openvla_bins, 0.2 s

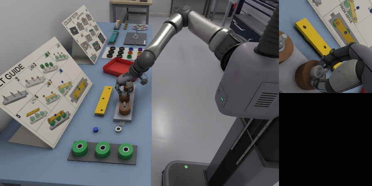R -73 -2 822, -3 77 64, -100 -7 4, 21, tips 12 21 105, 20 54 106, 5 54 106, -8 34 55. Base. Camera 1396, 3 -77 -64

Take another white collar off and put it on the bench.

128 123 124 128 128 128 11 129 135 126 127 126 127 128 125 126 128 128 126 128 128 128
